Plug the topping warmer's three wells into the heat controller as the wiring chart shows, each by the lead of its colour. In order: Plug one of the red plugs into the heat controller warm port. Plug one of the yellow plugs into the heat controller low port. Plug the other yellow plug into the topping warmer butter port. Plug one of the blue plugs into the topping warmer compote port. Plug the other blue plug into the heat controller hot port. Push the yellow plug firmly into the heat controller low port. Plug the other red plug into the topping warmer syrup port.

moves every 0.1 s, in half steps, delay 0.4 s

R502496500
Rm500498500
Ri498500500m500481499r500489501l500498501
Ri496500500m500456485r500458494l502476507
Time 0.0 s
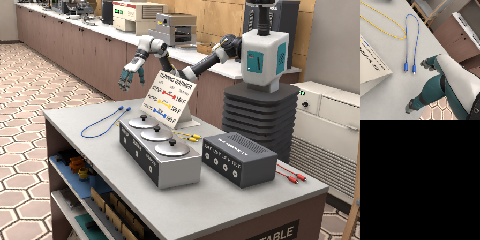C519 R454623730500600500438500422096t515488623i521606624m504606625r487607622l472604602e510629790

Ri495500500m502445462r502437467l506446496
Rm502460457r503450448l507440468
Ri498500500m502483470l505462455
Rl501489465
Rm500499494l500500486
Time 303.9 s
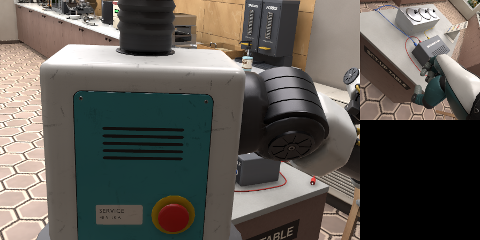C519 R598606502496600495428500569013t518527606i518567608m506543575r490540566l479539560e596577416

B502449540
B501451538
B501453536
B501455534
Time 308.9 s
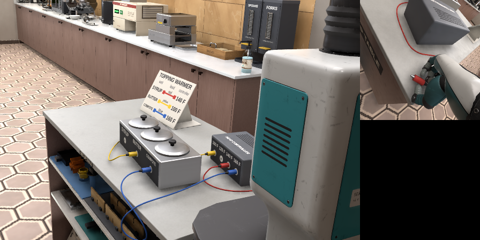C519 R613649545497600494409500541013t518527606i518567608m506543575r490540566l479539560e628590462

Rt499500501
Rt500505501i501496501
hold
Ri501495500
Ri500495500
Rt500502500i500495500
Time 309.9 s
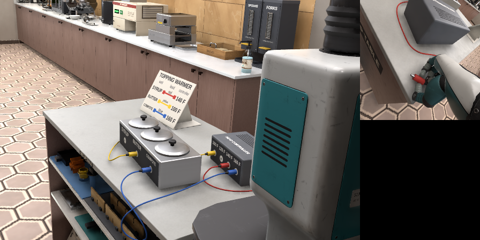C519 R613649545497600494409500541006t518531607i518561608m506543575r490540566l479539560e628590463

Rt500504499
R500496496t500503499i500497499m500500497r500500497l501500497
R500492498t500503499m500500497r500500497l501501498
R500486498i501496499m500500497l501501498
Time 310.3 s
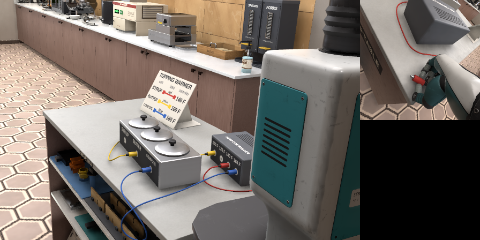C519 R613650545497600494409500541006t518530606i518558607m506543574r490540566l479539560e628590463

R500478498i501495498m500500497r500500497l500500498
R500476496m500500497l500500498
R499476494
R498476496i500496498m500501498r500501498l500501498
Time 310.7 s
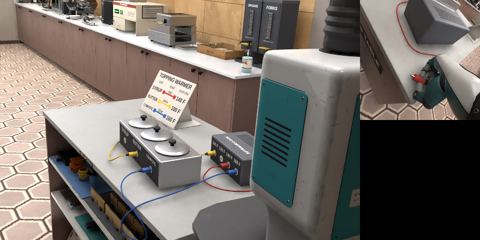C519 R613649545497600493409500541003t518533606i518559607m506543570r490540562l479540556e628590463

R500478496
R500484496
R500492496m500500499r499501499
hold
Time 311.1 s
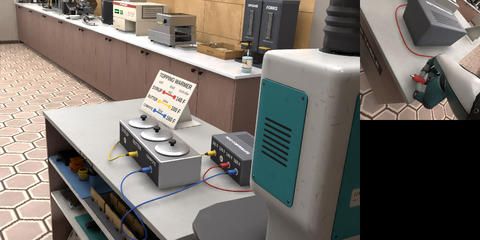C519 R613646545497600494409500541003t518533606i519558608m506543567r490540559l479540553e630590462

hold
hold
R498484496t500503498i501495498r500501500
R498470496t500504498i501494497m500501499r500501499l500501499
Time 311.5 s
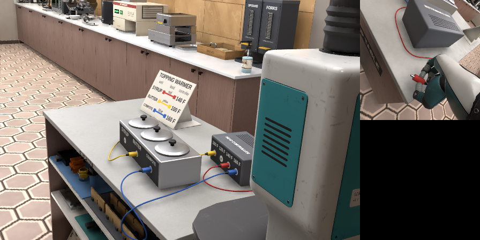C519 R613643545497600494409500541003t518533606i518558608m506544565r490542557l479541552e631589461

R500464498m500501498
R500468498
R500470498500508500500
R498470498500514500500
R498470498500518500500
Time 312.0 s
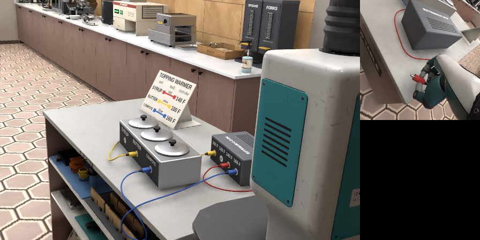C519 R613640545497600494409500541003t518533606i518558608m506545564r490543557l478541551e632588461

R496470498500520502500
R496470498500520502500
R494470499500520500500
R492472501500520500500
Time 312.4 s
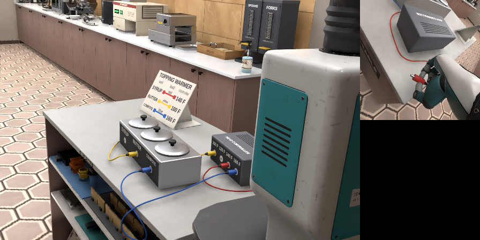C519 R613635545497600494412500547003t518533606i518558608m506545563r490543556l478542551e636587460

R492474501500520500500
R490472501500520500500
R490472501500520500500
R490474501502520500500
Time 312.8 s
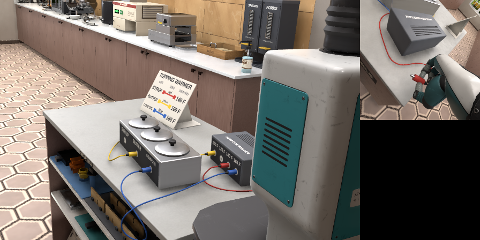C519 R612629545495600494419500559003t518533606i518558608m506545563r490543556l478542551e640585457

R490476501502520500500
R488476501500520500500
R488478503500518500500
R490484501500512500500
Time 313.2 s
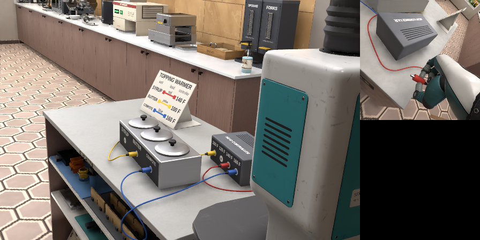C519 R611624546494600495429500570003t518533606i518558608m506545563r490543556l478542551e643584455

hold
hold
hold
B500503499
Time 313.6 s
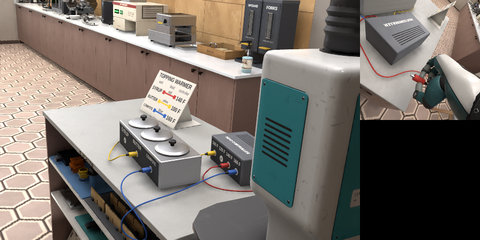C519 R609620547494600496438499579003t518533606i518558608m506545563r490543556l478542551e644584453

R498496498 B500510495
B500522489
B500534483
B500545478
B500554474
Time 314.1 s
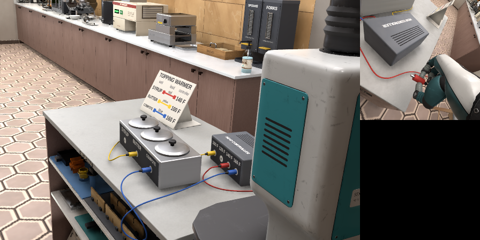C519 R608620547494600496439499579003t518533606i518558608m506545563r490543556l478542551e644584453

B501562470
B501566468
B501569466
B501568467
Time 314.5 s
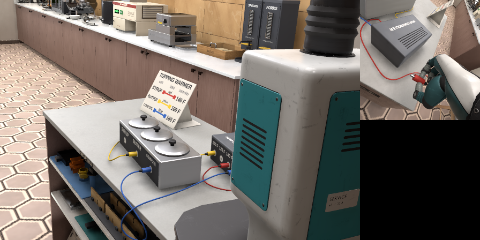C519 R604620539493600496443499582003t518533606i518558608m506545563r490543556l478542551e635584444

B501567467
B501563469
B501557472
B501549476
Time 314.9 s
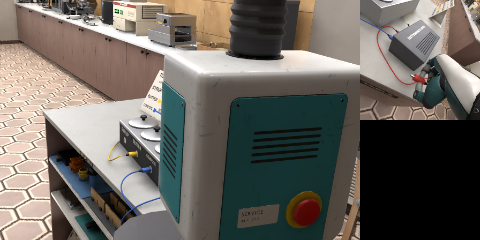C519 R592620523493600497450499587003t518533606i518558608m506545563r490543556l478542551e615584426

B500539481
B500529486
B500516492
B501507496
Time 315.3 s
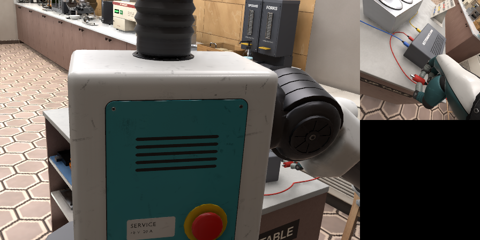C519 R579620509493600498458499591003t518533606i518558607m506545563r490543556l478542551e594584410

B504507494
B510515487
B516524479
B522533472
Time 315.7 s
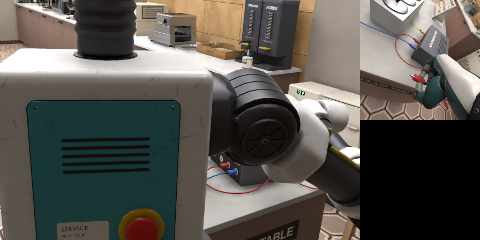C519 R573620503493600498462499593003t518533606i518558607m506545563r490543556l478542551e583584404

B527541465
B532547459
B536551455
B539555452
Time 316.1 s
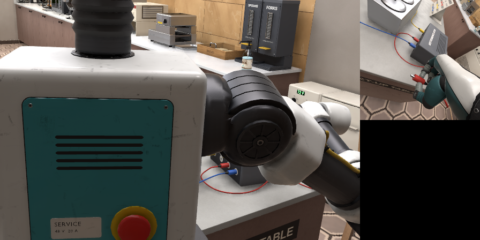C519 R573620502492600498466499594003t518533606i518558607m506545563r490543556l478542551e578584402

B541557449
B541558448
B540557450
B539557451
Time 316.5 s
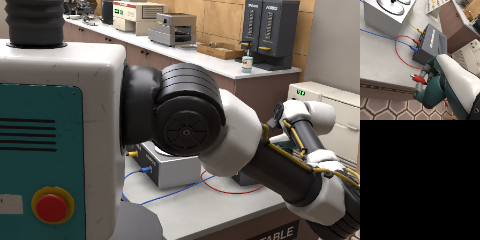C519 R566620501493600499476499597003t518533606i518558607m506545563r490543556l478542551e562584401

B537553453
B533547458
B530542463
B524536469
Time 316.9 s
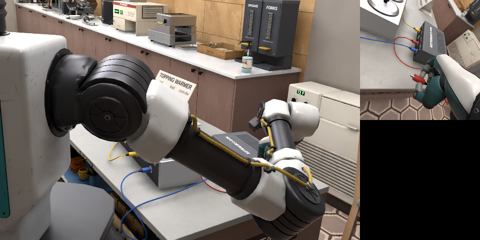C519 R559620500493600500491499600003t518533606i518558607m506545563r490543556l478542551e540584402

B518528476
B513519483
B507509492
B503506495
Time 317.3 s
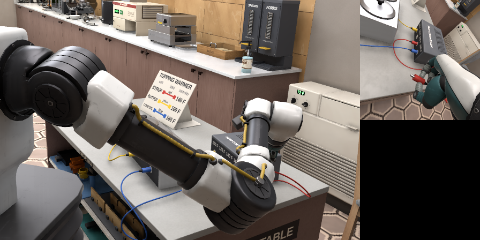C519 R554620500493600501503500600003t518533606i518558607m506545563r490543556l478542551e522584405

B504509492
B510517484
B516527475
B521536466
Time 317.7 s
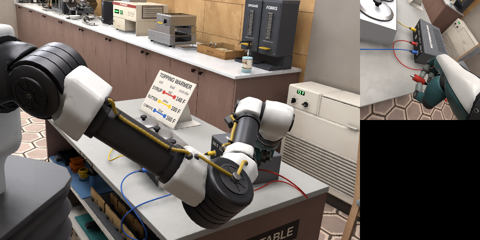C519 R551620501493600501508500600003t518533606i518558607m506545563r490543556l478542551e515584407

B526544459
B530549454
B533554449
B535557445
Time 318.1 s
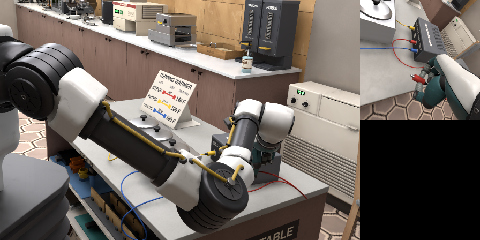C519 R550620498493600502513499599003t518533606i518558607m506545563r490543556l478542551e509584408

B537559443
B538560442
B537559444
B536559444
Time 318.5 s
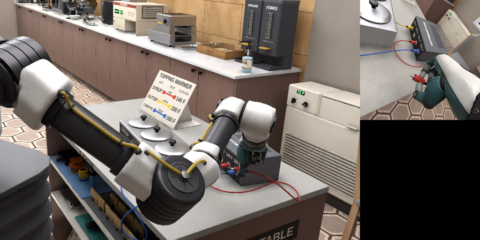C519 R543620497493600503525499597003t518533606i518558607m506545563r490543556l478542551e492584412

B533555448
B530550453
B527544458
B522536465
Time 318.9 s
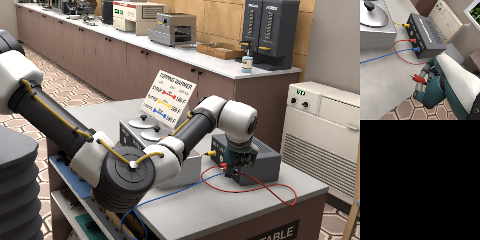C519 R536620496494600504541499591003t518533606i518558607m506545563r490543556l478542551e471584420

B517529473
B512521480
B506511489
B502506494
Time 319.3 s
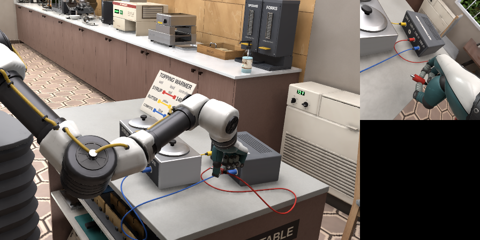C519 R530620496494600504553499585003t518533606i518558607m506545563r490543556l478542551e455584430

B501511492
B501523484
B503536475
B504547467
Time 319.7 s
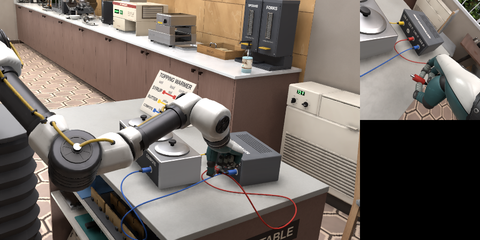C519 R527620497494600505559500581003t518533606i518558607m506545563r490543556l478542551e448584434

B505556461
B506563456
B507567452
B507566452
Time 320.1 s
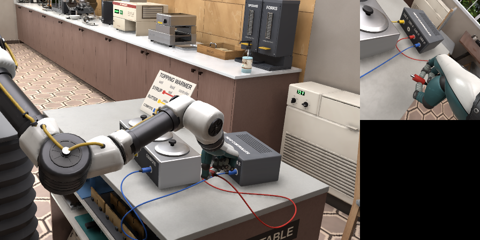C519 R522621495494600506562499578003t518533606i518558607m506545563r490543556l478542551e440584438

B506565453
B506561456
B505555460
B504546467
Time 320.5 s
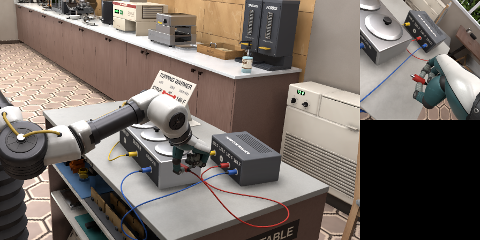C519 R505620497496600506571499570003t518533606i518558607m506545563r490543556l478542551e417584450

B502535475
B501522484
hold
hold
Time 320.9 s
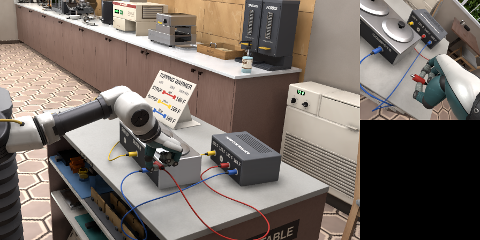C519 R488620500496600506579499561003t518533606i518558607m506545563r490543556l478542551e395584464

hold
B500501500
hold
hold
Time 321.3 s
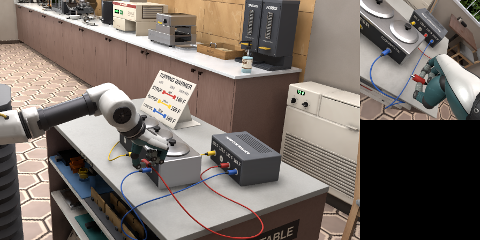C519 R482620502496600506583499556003t518533606i518558607m506545563r490543556l478542551e387584470

hold
hold
hold
hold
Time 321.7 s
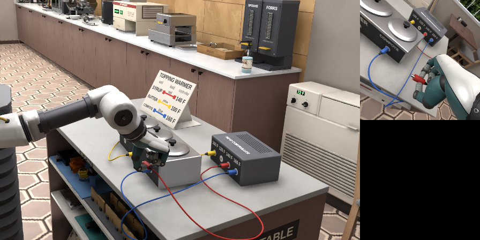C519 R482620501496600507583499556003t518533606i518558607m506545563r490543556l478542551e387584470

hold
hold
hold
hold
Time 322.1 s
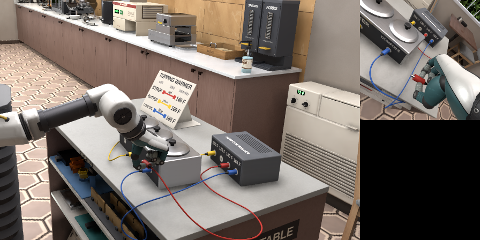C519 R482620501496600506582499557003t518533606i518558607m506545563r490543556l478542551e387584471

hold
hold
hold
B499505499
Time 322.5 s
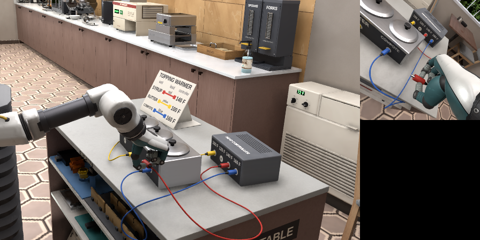C519 R482620501496600506582499557003t518533606i518558607m506545563r490543556l478542551e387584470

B498514499
B497524499
B495533499
B494542499
B493550498
B492555498
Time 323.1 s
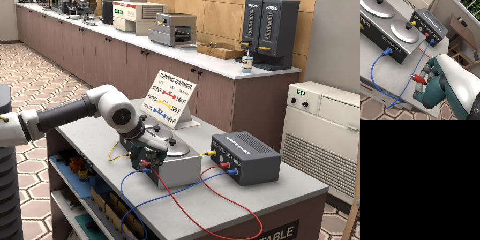C519 R481621503496600507583499556003t518533606i518558607m506545563r490543556l478542551e385584472

B491561498
B491564498
B490566497
B490567497
